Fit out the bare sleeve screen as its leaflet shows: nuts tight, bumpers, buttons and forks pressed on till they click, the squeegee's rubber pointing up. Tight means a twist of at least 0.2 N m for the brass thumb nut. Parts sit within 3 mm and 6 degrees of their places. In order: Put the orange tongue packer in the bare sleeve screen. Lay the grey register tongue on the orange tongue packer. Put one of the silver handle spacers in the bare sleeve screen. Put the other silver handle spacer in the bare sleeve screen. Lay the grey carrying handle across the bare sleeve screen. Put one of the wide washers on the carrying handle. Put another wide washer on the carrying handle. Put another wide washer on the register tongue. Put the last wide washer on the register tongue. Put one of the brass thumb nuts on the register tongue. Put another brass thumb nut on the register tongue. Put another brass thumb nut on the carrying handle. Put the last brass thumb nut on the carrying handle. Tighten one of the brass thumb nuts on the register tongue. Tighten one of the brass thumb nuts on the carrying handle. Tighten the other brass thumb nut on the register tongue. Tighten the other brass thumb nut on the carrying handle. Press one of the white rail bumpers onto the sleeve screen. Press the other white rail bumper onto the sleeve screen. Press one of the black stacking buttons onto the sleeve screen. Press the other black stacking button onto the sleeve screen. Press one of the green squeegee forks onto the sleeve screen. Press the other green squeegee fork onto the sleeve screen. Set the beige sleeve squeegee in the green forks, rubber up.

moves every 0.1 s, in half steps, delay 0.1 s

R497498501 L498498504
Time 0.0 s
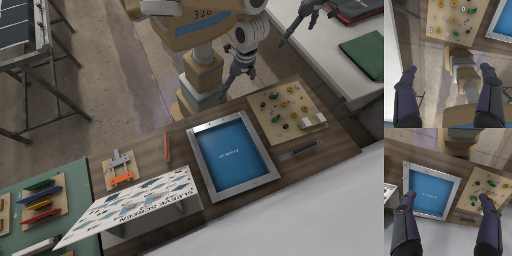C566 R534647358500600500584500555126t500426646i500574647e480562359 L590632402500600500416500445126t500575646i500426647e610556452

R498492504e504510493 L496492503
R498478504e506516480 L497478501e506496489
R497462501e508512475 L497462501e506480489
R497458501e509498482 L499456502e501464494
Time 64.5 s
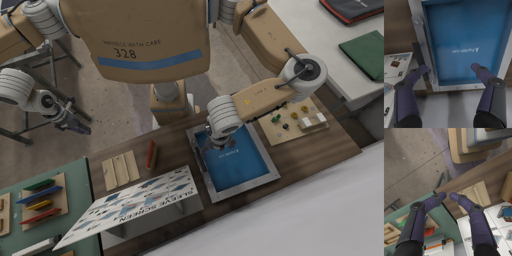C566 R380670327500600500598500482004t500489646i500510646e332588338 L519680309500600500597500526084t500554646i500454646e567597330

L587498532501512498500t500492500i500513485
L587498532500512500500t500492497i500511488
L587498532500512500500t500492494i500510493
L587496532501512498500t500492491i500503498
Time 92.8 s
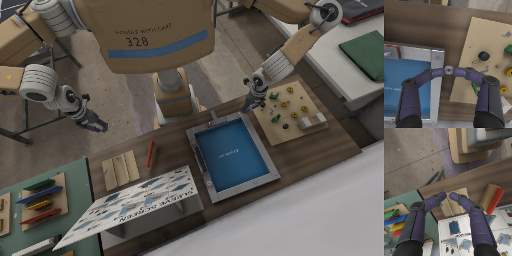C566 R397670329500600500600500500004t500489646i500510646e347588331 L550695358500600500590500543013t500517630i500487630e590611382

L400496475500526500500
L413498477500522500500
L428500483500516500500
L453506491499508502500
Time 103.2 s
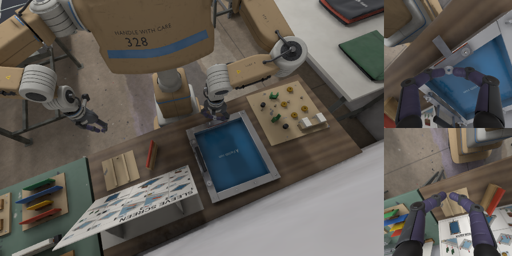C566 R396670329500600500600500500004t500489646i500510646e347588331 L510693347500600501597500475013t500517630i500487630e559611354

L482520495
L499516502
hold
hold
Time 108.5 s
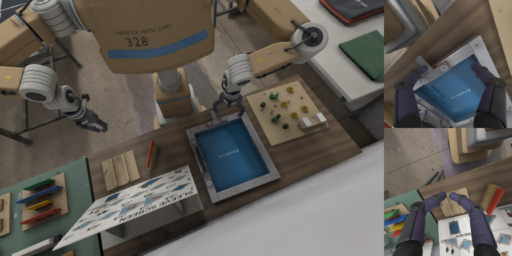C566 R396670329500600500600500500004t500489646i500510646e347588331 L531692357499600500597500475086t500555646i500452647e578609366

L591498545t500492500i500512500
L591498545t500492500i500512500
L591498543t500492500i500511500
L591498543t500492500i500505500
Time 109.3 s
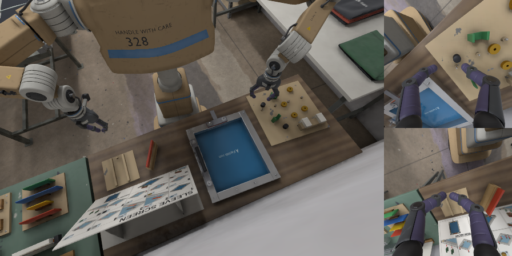C566 R397670329500600500600500500004t500489646i500510646e347588331 L574692376500600500597501475046t500533646i500471647e602597415

L589496542t500498500i500502500
L591498543t500493499i500505499
L588500543t500500501i500496501
L588502543t500498500
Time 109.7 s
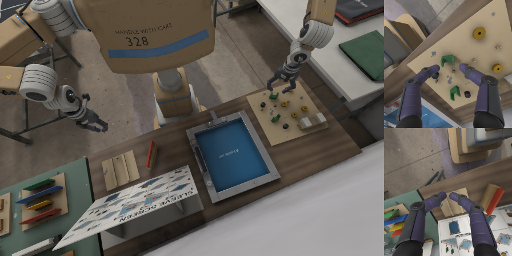C566 R397670329500600500600500500004t500489646i500510646e347588331 L594692385499600500597501475038t500530646i500476646e601591429

L584504542
L570510534i500497500
L550520526
L528524515i500499500
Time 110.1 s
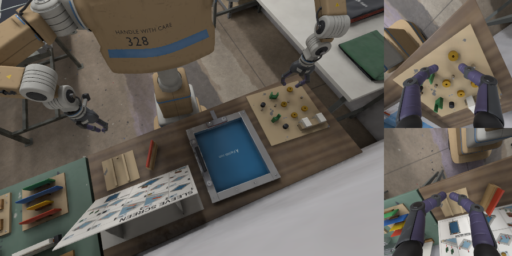C566 R397670329500600500600500500004t500489646i500510646e347588331 L609695393499600500597501475041t500529646i500472647e600590433

L510524507
L501516503
hold
L497498501
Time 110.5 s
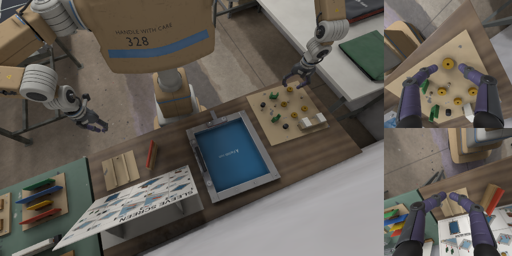C566 R397670329500600500600500500004t500489646i500510646e347588331 L611699393499600500597501475042t500529646i500471647e601591431

hold
hold
L497504501t500495500i500505500
L496516500
L496522500t500495500i500505500
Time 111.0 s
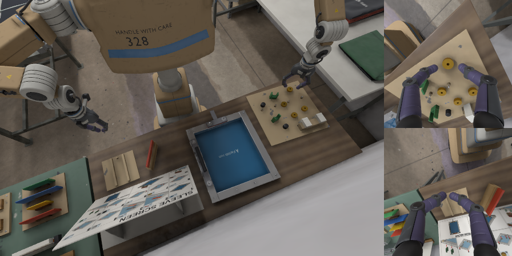C566 R397670329500600500600500500004t500489646i500510646e347588331 L611700393500600500597500475038t500527646i500473647e601592430

L496520500t500495500i500505500
L497512501t500495500i500505500
L496504503t500495500i500505500
Lt500495500i500505500
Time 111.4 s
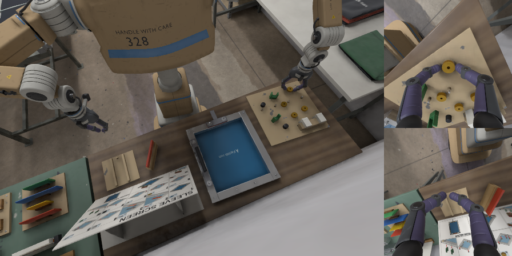C566 R397670329500600500600500500004t500489646i500510646e347588331 L611704393500600500597500475027t500522646i500478647e601593429

Lt500495500i500505500
Lt500498499i500504499
L499498502t500494497i500510496
L499490502t500490496i500516494
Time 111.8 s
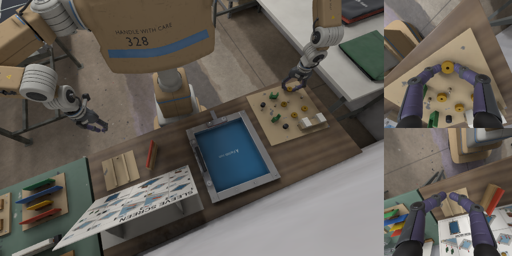C566 R397670329500600500600500500004t500489646i500510646e347588331 L611705393500600500597500475022t500519646i500481647e601593429

L497470501t500489496i500516494
L490454497i500516494
L474446489t500489496
L452450480
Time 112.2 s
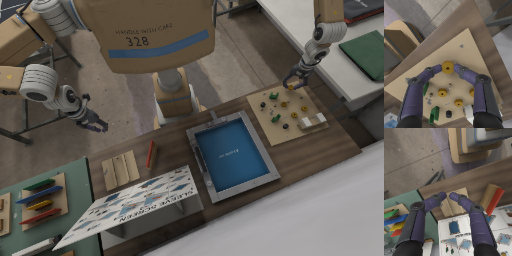C566 R397670329500600500600500500004t500489646i500510646e347588331 L609698393500600500597500475020t500518646i500482646e601590432

L427462467
L409476457
L404488455502502501500
L402494454
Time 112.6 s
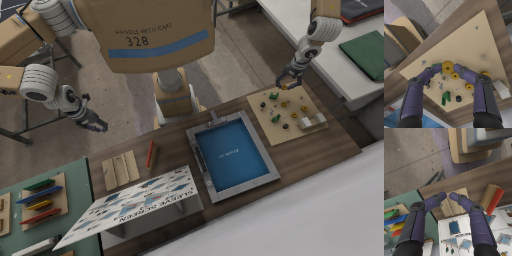C566 R397670329500600500600500500004t500489646i500510646e347588331 L593691385500600500597500475020t500518646i500482646e601592427

L400494455500502500500
L400494455499502502500
L401494455
L398494454500502500500
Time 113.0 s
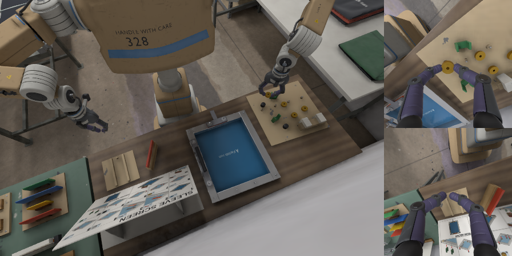C566 R397670329500600500600500500004t500489646i500510646e347588331 L572691374500600500596500473020t500518646i500482646e601600410

L400496455
L398496454
L400494455502502501500
L400494455
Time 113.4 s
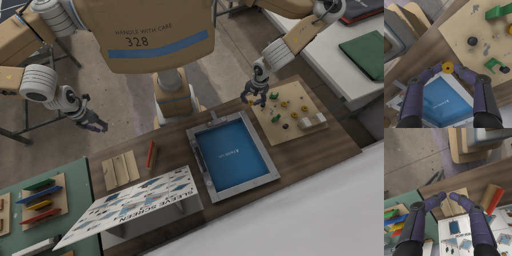C566 R397670329500600500600500500004t500489646i500510646e347588331 L550690364500600500596500472020t500518646i500482646e592608385

L403496456
L410498460
L426500468
L447504477
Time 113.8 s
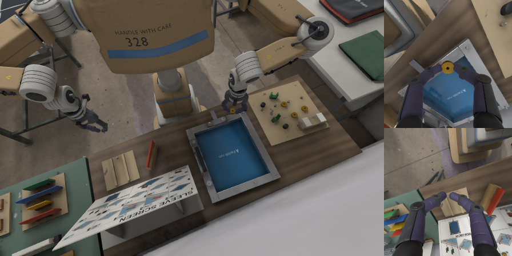C566 R396670329500600500600500500004t500489646i500510646e347588331 L530690354500600501596500471020t500518646i500482646e577608365

L472510490
L489510499
L499506502
hold
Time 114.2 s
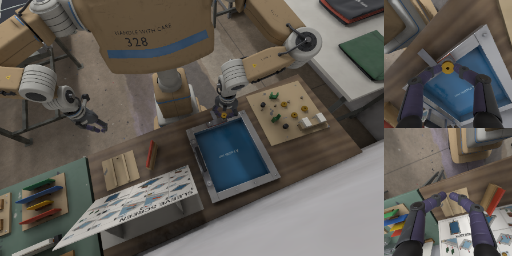C566 R396670329500600500600500500004t500489646i500510646e347588331 L525692352500600501596500471020t500518646i500482646e573610362

hold
hold
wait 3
L501500503
L501504503497502501500
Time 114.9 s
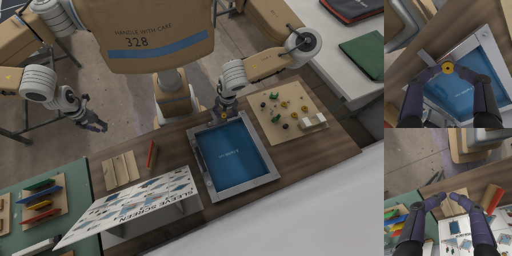C566 R396670329500600500600500500004t500489646i500510646e347588331 L525692352500600501596500471020t500518646i500482646e573610363

L502506501
L502508501
L501510503
L500508504
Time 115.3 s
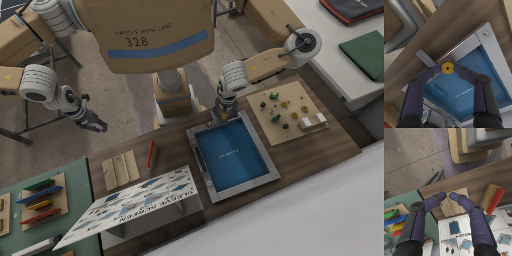C566 R396670329500600500600500500004t500489646i500510646e347588331 L525695352500600500596500470020t500518646i500482646e573611363

L501508503
hold
hold
hold
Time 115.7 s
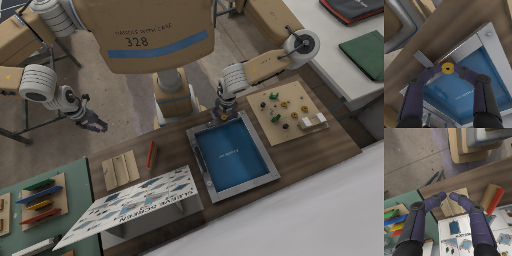C566 R396670329500600500600500500004t500489646i500510646e347588331 L525696352500600500596500470021t500519646i500482646e573612364

Lt500492497i500511496
L501498503t500498499i500503499
L501496503t500501500i500499500
Lt500503500i500497500
L499494502t500505500i500495500
L501482503t500510500i500490500
L509470505t500508500i500492500
L535468511500502500500t500505500
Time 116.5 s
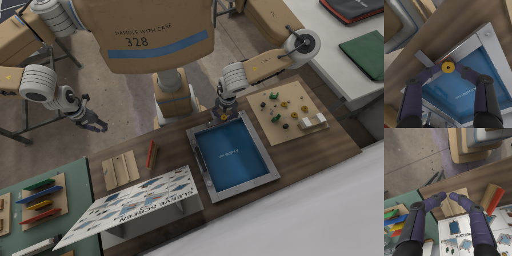C566 R396670329500600500600500500004t500489646i500510646e347588331 L525693352500600499596500470035t500526646i500475646e574610364

L561474518
L584482526500504500500
L598490528
L601496530500504500500
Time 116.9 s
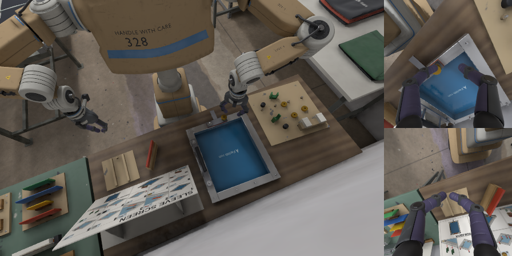C566 R396670329500600500600500500004t500489646i500510646e347588331 L539689355499600499595500468042t500529646i500471646e588605377

L600498529502504501500
L600498529501504498500
L598498528501506498500
L598498528500506500500
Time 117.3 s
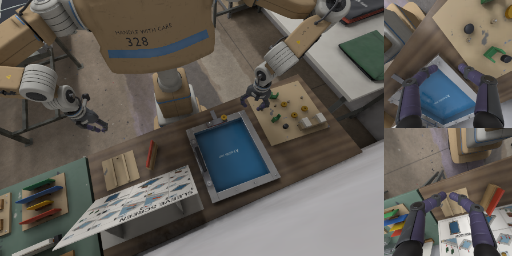C566 R397670329500600500600500500004t500489646i500510646e347588331 L562689361499600500594500466042t500529646i500471646e598601397

L598498528500504500500
L600498529499504497500
L598502528499506497500
L590508527
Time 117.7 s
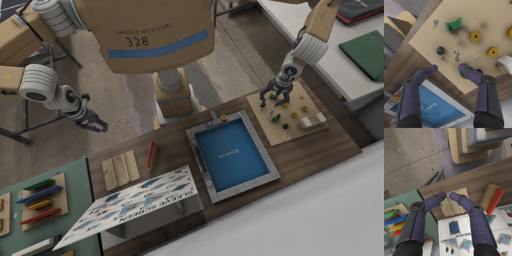C566 R397670329500600500600500500004t500489646i500510646e347588331 L581689367499600500593501463042t500529646i500471646e601597410

L582516525500502500500
L554530517
L530538511499502497500
L511532506
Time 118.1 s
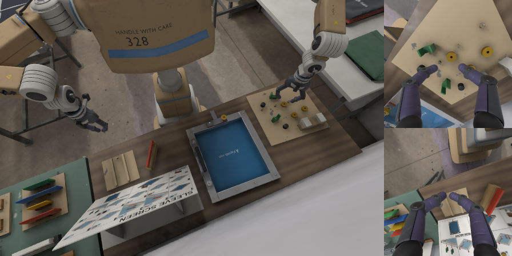C566 R397670329500600500600500500004t500489646i500510646e347588331 L598694371499600500592501461042t500529646i500471646e602596417

L501520503
L497510501
hold
hold
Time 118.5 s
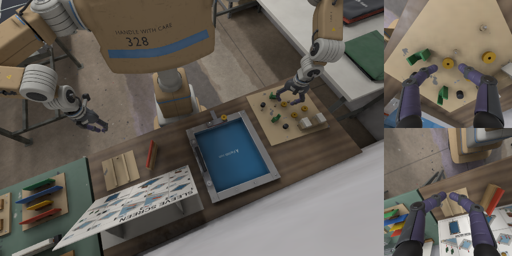C566 R397670329500600500600500500004t500489646i500510646e347588331 L600699372500600500592500460042t500529646i500471646e602598416

Lt500499500i500501500
L497506501t500496500i500504500
L496520503
L496524503t500496500i500504500
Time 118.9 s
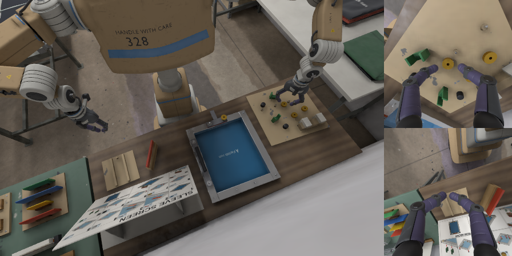C566 R397670329500600500600500500004t500489646i500510646e347588331 L600702372500600500592500460036t500526646i500474646e601599415

L496520503t500496500i500504500
L497512501t500496500i500504500
Lt500496500i500504500
Lt500496500i500504500
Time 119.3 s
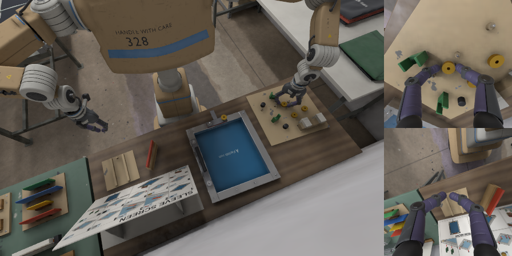C566 R397670329500600500600500500004t500489646i500510646e347588331 L599705372500600500592500460029t500522646i500477646e601600414

Lt500496500i500504500
Lt500496500i500504500
Lt500501500i500500501
Lt500496498i500506498
Lt500492497i500512496
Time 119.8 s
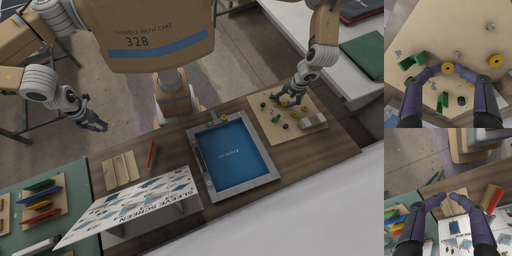C566 R397670329500600500600500500004t500489646i500510646e347588331 L599705372500600500592500460025t500521646i500479646e601600414

L499488502t500489496i500516494
L499468502
L488452498t500492498i500512496
L469446495t500495499i500507498
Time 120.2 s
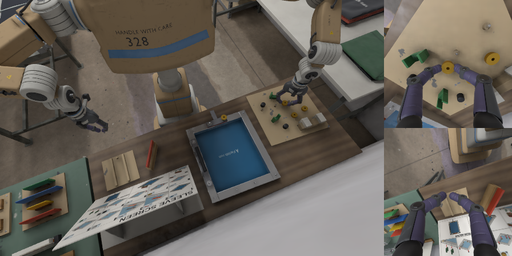C566 R397670329500600500600500500004t500489646i500510646e347588331 L599699371500600500592500460022t500519645i500481646e602598416

L442452486t500494498i500509497
L417466477t500492498i500511497
L401478473t500491497i500512496
L397488473502498501500t500490496i500514495
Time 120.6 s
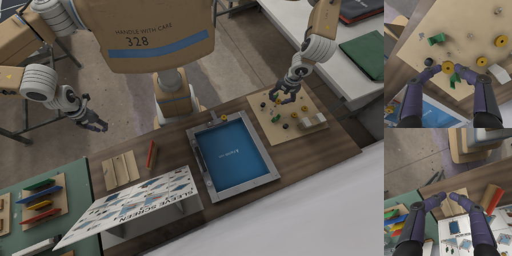C566 R397670329500600500600500500004t500489646i500510646e347588331 L582692367500600500592500460022t500519646i500481646e601599411

L397492473
L393494471t500489496i500516494
L393494471
L395494472500498500500t500491498i500513496
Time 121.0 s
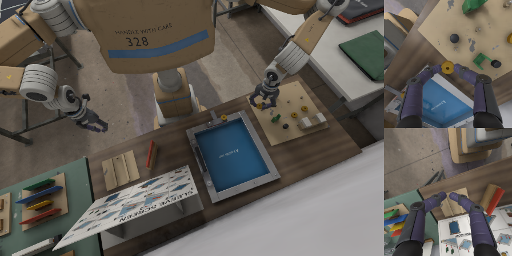C566 R397670329500600500600500500004t500489646i500510646e347588331 L560691360500600500592500461021t500519645i500481646e596605393

L395496472t500493498i500512497
L395496472t500494498i500510497
L397494473t500495498i500508497
L398494474t500496499i500507498
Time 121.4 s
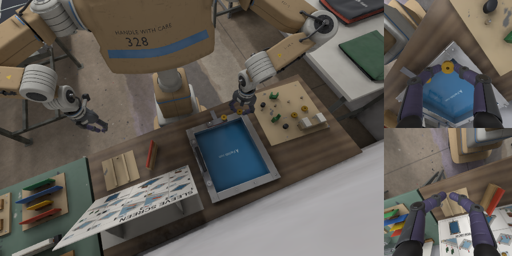C566 R397670329500600500600500500004t500489646i500510646e347588331 L537691354500600500592500461022t500519646i500481646e583608372

L397496473499498502500
L397496473
L408498477t500495498
L423500483
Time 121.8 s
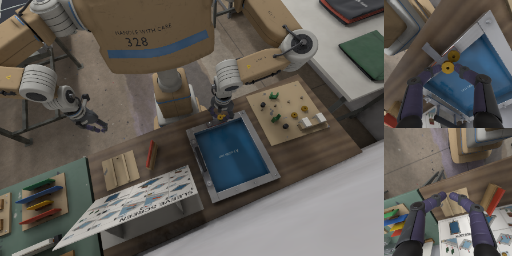C566 R396670329500600500600500500004t500489646i500510646e347588331 L515690348500600500593500462023t500520646i500480646e564608356

L449506489i500508498
L477510497i500507498
L493510501
hold
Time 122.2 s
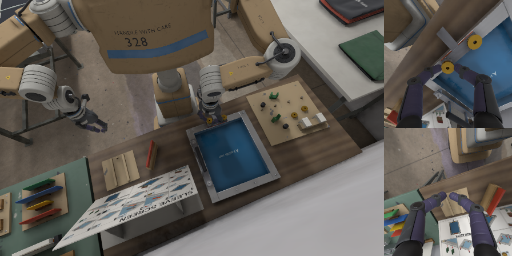C566 R396670329500600500600500500004t500489646i500510646e347588331 L508693346500600500593500462023t500519646i500480647e557610353

hold
L501498503500500500500
hold
hold
